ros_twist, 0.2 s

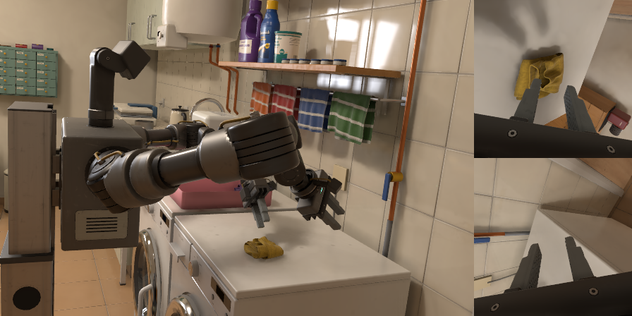R 583 -323 1049, 76 8 -64, -50 -56 -66, 34. L 539 0 933, 6 -70 -71, 4 -71 70, 33. Base. Camera -50 -1242 1375, 36 92 -18, 93 -35 8

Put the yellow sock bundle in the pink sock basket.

right_twist: {linear: {x: 0.000, y: 0.000, z: 0.000}, angular: {x: 0.00, y: 0.00, z: 0.00}}
right_gripper: {position: 0.034}
left_twist: {linear: {x: -0.002, y: 0.003, z: 0.031}, angular: {x: 0.18, y: -0.19, z: -0.26}}
left_gripper: {position: 0.039}
cmd_vel: {linear: {x: 0.000, y: 0.000}, angular: {z: 0.00}}
